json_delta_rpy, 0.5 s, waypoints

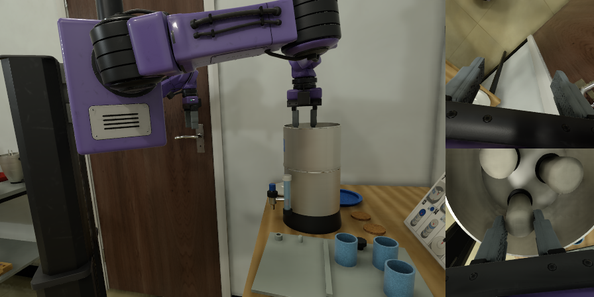R 551 -80 305, 0 0 -100, 74 -68 0, 39. L 326 385 312, 0 0 -100, 0 100 0, 94. Base. Camera 47 -699 398, 35 92 -17, 93 -37 -6

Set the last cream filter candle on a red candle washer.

{"right": {"position": {"x": -0.2, "y": 0.2, "z": -9.0}, "grip": 0.37}, "left": {"position": {"x": -0.3, "y": 0.1, "z": 0.1}}}
